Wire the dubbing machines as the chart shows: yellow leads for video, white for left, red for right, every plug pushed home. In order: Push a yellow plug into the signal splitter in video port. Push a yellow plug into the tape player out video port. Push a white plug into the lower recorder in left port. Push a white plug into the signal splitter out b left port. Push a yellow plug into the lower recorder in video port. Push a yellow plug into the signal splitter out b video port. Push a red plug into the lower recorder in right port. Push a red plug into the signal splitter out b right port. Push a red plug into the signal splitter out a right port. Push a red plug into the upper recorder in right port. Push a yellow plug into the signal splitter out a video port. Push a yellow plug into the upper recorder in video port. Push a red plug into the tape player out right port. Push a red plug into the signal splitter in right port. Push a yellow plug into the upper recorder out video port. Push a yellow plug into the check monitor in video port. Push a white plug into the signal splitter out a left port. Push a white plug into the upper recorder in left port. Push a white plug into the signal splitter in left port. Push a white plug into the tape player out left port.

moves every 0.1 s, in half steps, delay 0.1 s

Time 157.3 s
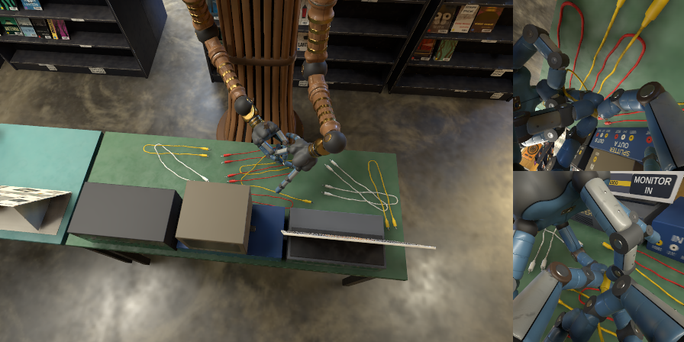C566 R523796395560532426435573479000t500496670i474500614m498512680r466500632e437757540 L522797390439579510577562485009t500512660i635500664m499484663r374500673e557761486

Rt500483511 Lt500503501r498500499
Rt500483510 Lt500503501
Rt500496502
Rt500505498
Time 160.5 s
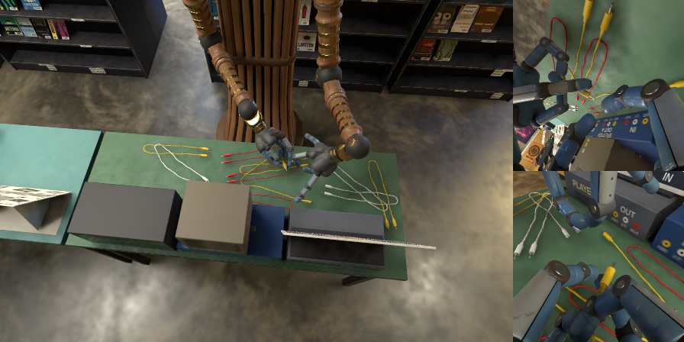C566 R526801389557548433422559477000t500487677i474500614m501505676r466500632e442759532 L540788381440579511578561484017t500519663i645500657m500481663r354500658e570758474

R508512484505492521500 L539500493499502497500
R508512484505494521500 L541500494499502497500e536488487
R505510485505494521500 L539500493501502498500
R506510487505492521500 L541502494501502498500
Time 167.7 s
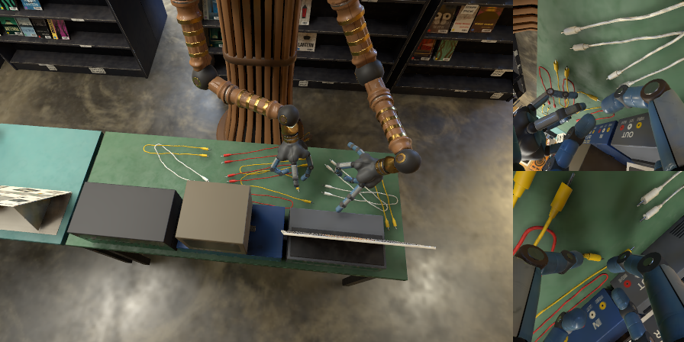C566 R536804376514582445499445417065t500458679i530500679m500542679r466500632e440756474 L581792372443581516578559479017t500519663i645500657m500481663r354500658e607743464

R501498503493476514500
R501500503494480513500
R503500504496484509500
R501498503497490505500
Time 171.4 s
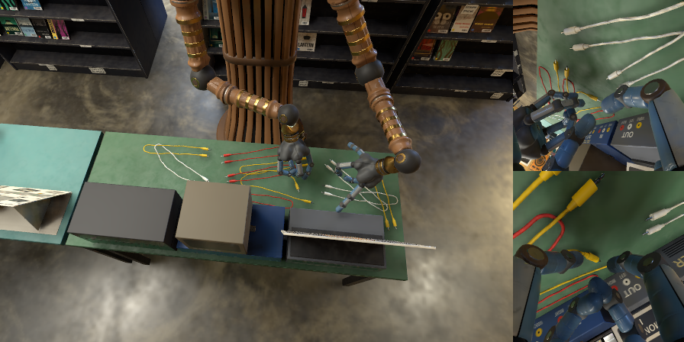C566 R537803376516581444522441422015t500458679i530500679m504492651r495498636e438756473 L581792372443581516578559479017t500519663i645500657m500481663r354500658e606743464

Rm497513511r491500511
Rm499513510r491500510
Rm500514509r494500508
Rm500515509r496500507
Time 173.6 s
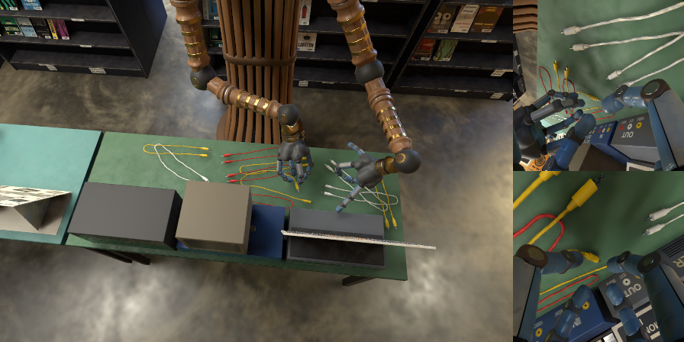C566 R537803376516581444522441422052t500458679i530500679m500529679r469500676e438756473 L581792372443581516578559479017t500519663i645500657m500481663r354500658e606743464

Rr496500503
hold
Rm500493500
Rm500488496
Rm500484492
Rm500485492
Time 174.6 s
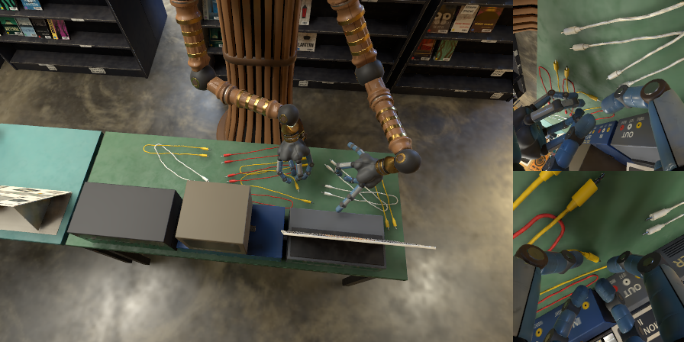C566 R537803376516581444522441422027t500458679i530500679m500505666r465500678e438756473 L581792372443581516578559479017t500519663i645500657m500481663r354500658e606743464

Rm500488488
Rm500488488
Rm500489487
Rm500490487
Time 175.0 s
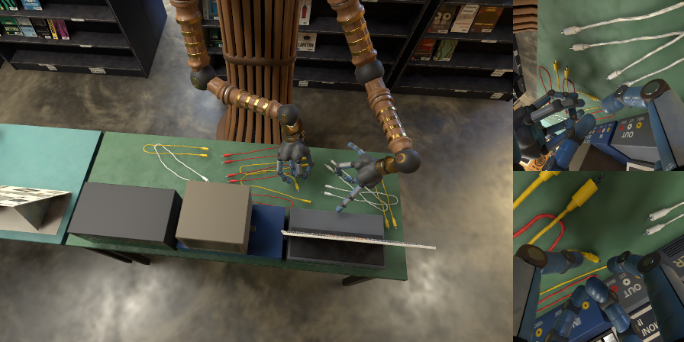C566 R537803376516581444522441422012t500458679i530500679m500489652r465500678e438756473 L581792372443581516578559479017t500519663i645500657m500481663r354500658e606743464

Rm500491487
Rm500491486
Rm500493487
Rm500496489
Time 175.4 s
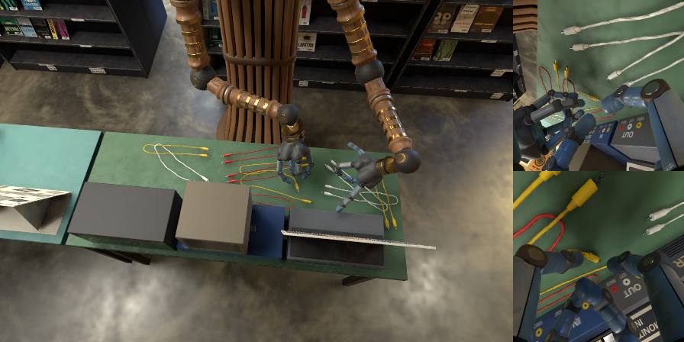C566 R537803376516581444522441422000t500458679i530500679m500477636r465500678e438756473 L581792372443581516578559479017t500519663i645500657m500481663r354500658e606743464

Rm500498492
Rm500499493
Rm500500494
Rt500512500m500500494
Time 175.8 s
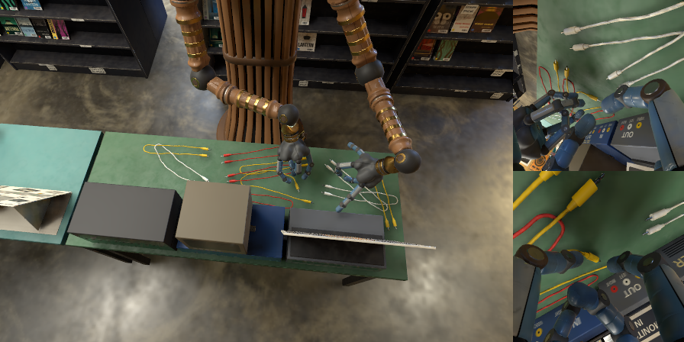C566 R537803376516581444522441422000t500458679i530500679m500473624r465500678e438756473 L581792372443581516578559479017t500519663i645500657m500481663r354500658e606743464

Rt500511502m500501494
Rt500515499m500501495
Rt500518496m500501495
Rt500520494
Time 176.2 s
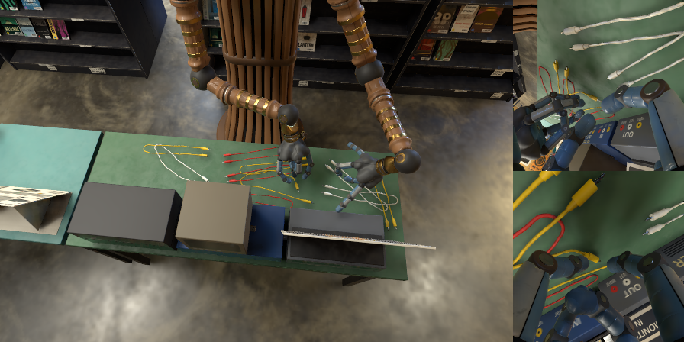C566 R537803376516581444522441422000t500470680i530500679m500474616r465500678e438756473 L581792372443581516578559479017t500519663i645500657m500481663r354500658e606743464

Rt500519492
Rt500519491
Rt500519489
Rt500518489
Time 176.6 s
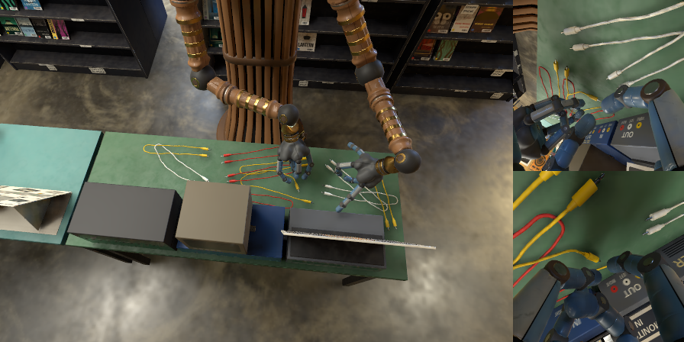C566 R537803376516581444522441422000t500496671i530500679m500474613r465500678e438756473 L581792372443581516578559479017t500519663i645500657m500481663r354500658e606743464

Rt500515490
Rt500509493
hold
Rt500505495
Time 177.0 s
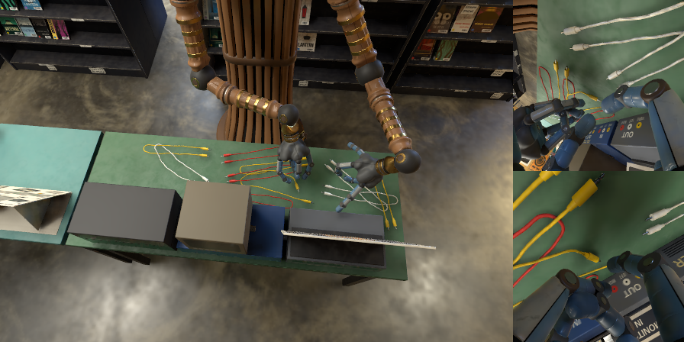C566 R537803376516581444522441422000t500513661i530500679m500475613r465500678e438756473 L581792372443581516578559479017t500519663i645500657m500481663r354500658e606743464

Rt500505494
hold
Rt500504494
Rt500504494
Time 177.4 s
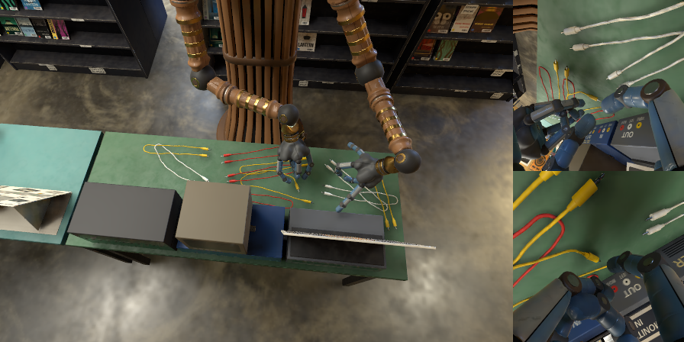C566 R537803376516581444522441422000t500515656i530500679m500477612r465500678e438756473 L581792372443581516578559479017t500519663i645500657m500481663r354500658e606743464

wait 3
Rt500502499
hold
Rt500502499
R499502502t500502500
R501512494t500502500
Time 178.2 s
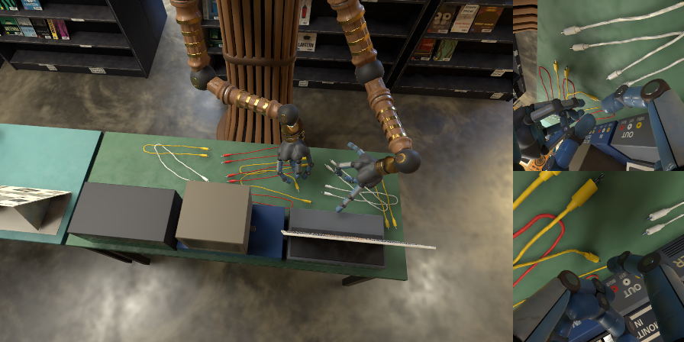C566 R537804376516581444522441422000t500516655i530500679m500476612r465500678e438756473 L581792372443581516578559479017t500519663i645500657m500481663r354500658e606743464

R504524484
R504536484t500504495
R501540489498500499500
R500534496t500504495
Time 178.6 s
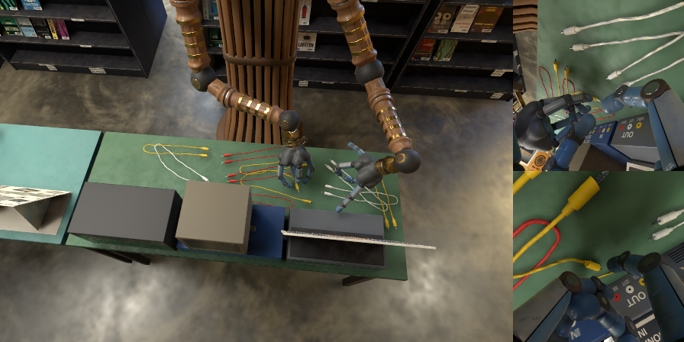C566 R538810373516581443522441422000t500516656i530500679m500476612r465500678e439755470 L581792372443581516578559479017t500519663i645500657m500481663r354500658e606743464

R501524498
R498512499
Ri501499500
Rt500502498i502497501r499498502
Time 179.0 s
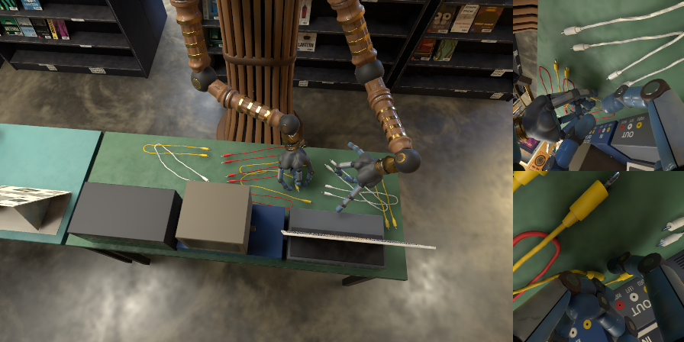C566 R538814372516580443522440423000t500516654i529502679m500476612r466501678e440755470 L581791372443581516578559479017t500519663i645500657m500481663r354500658e606743464

Rt500502499i503495501r498497502
R498504504t500502500i493496500r507498501
Rt500502500r507497501
Rr507497500
Rt500504495r508495500
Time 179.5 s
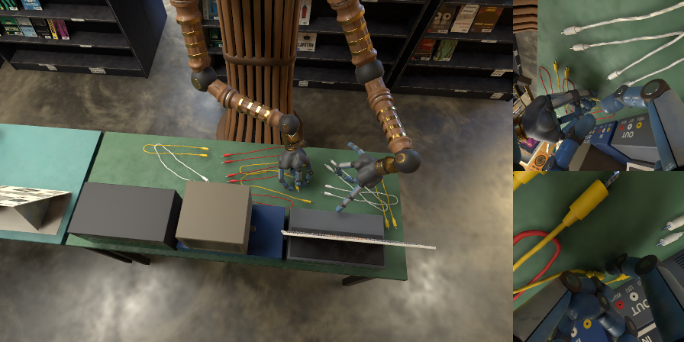C566 R538814372516580442522440423000t500515657i524501679m500476612r471501679e439755470 L581792372443581516578559479017t500519663i645500657m500481663r354500658e607743464

Rr508494500
Rr508492500
Rr508491499
hold
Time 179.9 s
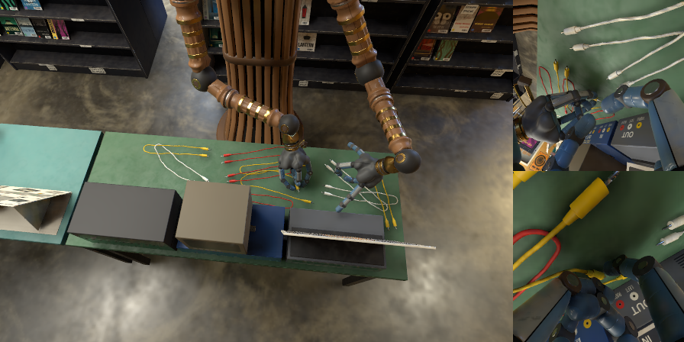C566 R538814372516580442522440423000t500516654i523500678m500476612r480501679e439755470 L581792372443581516578559479017t500519663i645500657m500481663r354500658e607743464

hold
hold
hold
hold
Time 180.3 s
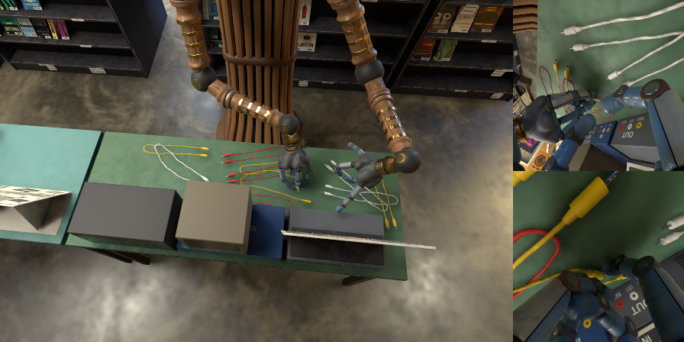C566 R538814372516580442522440423000t500516655i522499678m500476612r484499678e439755470 L581792372443581516578559479017t500519663i645500657m500481663r354500658e607743464

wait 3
R500504504
R501500503
Rt500503496i499498500r507501499
Ri498499500r507504499
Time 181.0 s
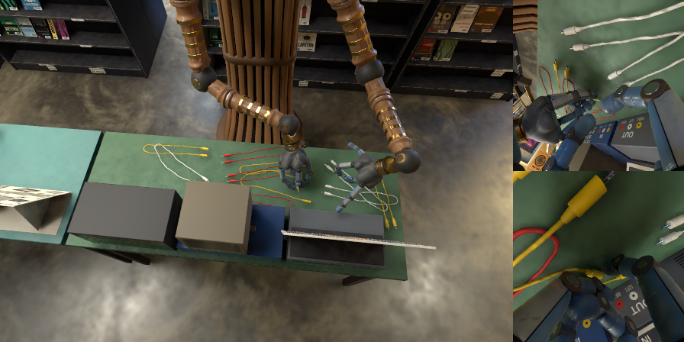C566 R538814372516580442522440423000t500516654i522498678m500476612r485498678e440755470 L581792372443581516578559479017t500519663i645500657m500481663r354500658e607743464

Rt500503497i497499500r507506499
Ri498497500r507503499
Rt500502499i498497500r501499501
Rt500502499r499497501
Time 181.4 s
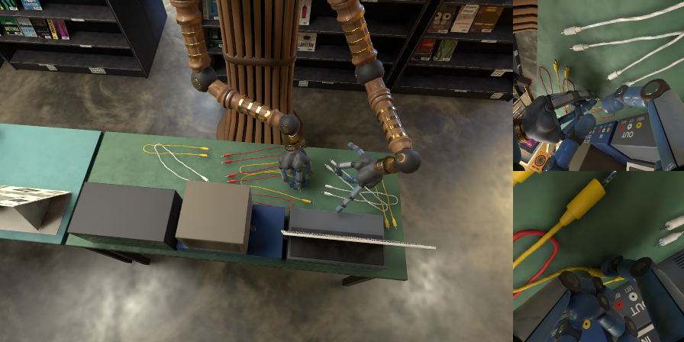C566 R539814372516580443522440423000t500517653i520499678m500476612r493503678e440755470 L581791372443581516578559479017t500519663i645500657m500481663r354500658e607743464

Rt500502499r496497501
Rt500502500r495497501
Rt500503498r498499500
Rt500504495
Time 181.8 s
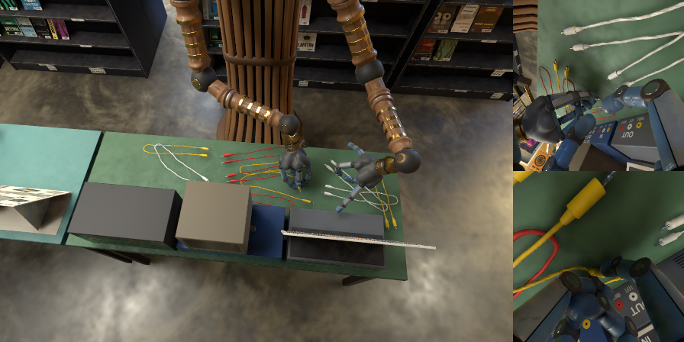C566 R539814372516580443522440423000t500515656i519498678m500476612r490499679e440755470 L581792372443581516578559479017t500519663i645500657m500481663r354500658e607743464

R496498503r501501501
R496492503t500504494r501501500
R496484503i498498500
R499480502e496494485
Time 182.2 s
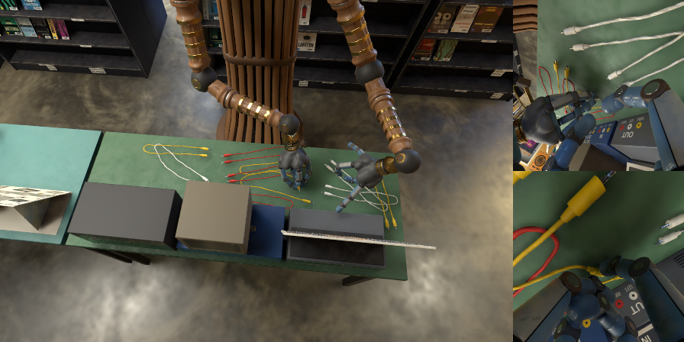C566 R538813372516581443522441423000t500517652i519496678m500476612r490500679e439755470 L581792372443581516578559479017t500519663i645500657m500481663r354500658e606743464

R499480502
R497482501
R497484501t500502498
R497486501t500502499
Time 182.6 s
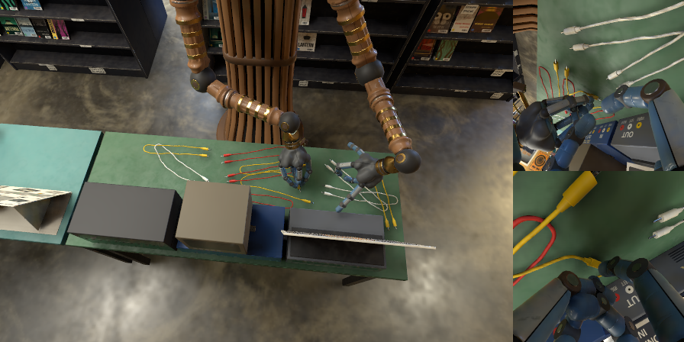C566 R538809372516581443522441423000t500517652i517496678m500476612r491500679e439754469 L581792372443581516578559479017t500519663i645500657m500481663r354500658e606743464

R497490501
Rt500502499
Rt500502500
Rt500502500
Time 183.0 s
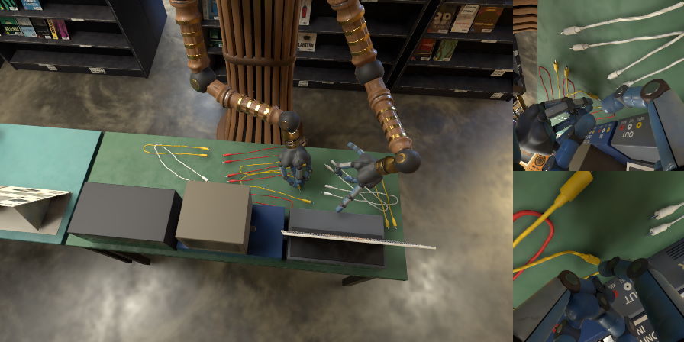C566 R538808372516581443522441423000t500516654i517496678m500476612r491500679e439754468 L581792372443581516578559479017t500519663i645500657m500481663r354500658e606743464

Rt500503498
Rt500504495i508504501r493500501
Rt500504494
Rr493500501
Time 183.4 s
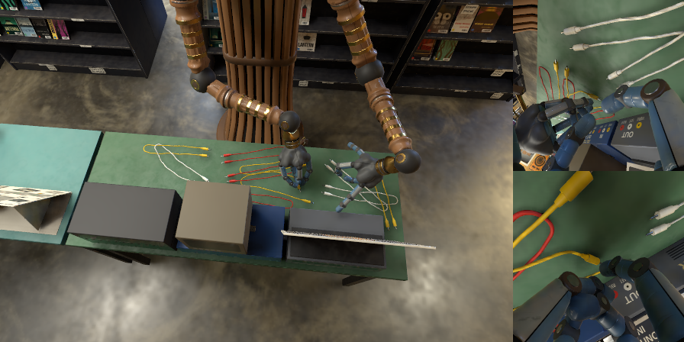C566 R538808372516581443522441423000t500516654i520498679m500476612r488500679e439754468 L581792372443581516578559479017t500519663i645500657m500481663r354500658e606743464

Rt500503496r493500501
Ri501500500r493500500
Rr493500500
hold
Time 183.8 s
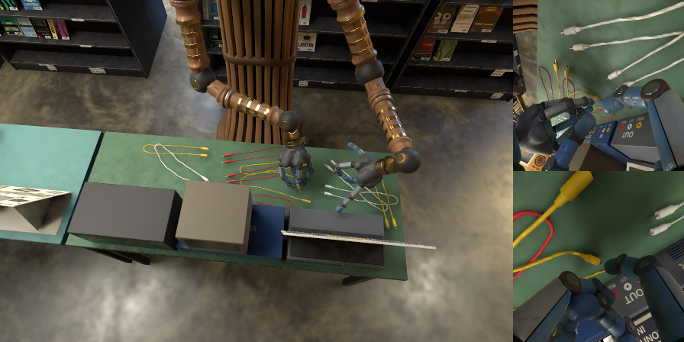C566 R538808372516581443522441423000t500517652i525500679m500476612r479500679e439754468 L581792372443581516578559479017t500519663i645500657m500481663r354500658e606743464

Rt500502499r497500500
hold
Rt500502499
Rt500502499
Rt500502500
Rt500502500
R501506503t500503498
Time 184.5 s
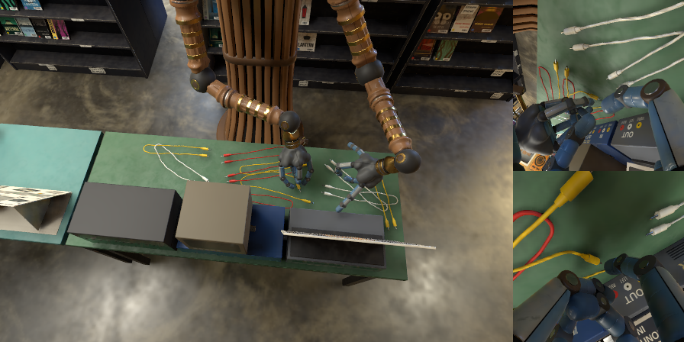C566 R538808372516581443522441423000t500516655i525500679m500476612r476500679e439754468 L581792372443581516578559479017t500519663i645500657m500481663r354500658e606743464

R503518504t500504495
R505526503t500504494
R507526504
R505518503t500503496
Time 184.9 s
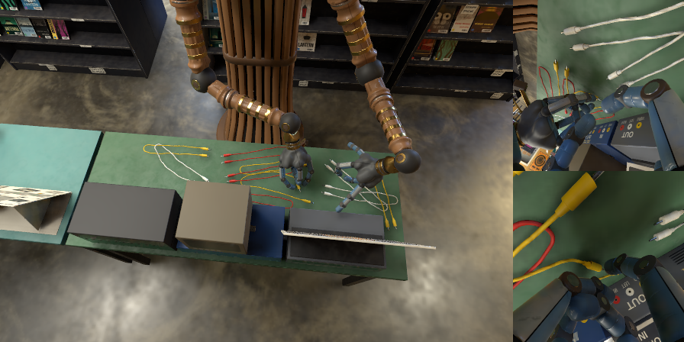C566 R539812372516581443522441422000t500516654i525500679m500476612r476500679e439754468 L581792372443581516578559479017t500519663i645500657m500481663r354500658e606743464

hold
hold
Rr499499500
Rt500502499i501500500
Ri493500500r507499500
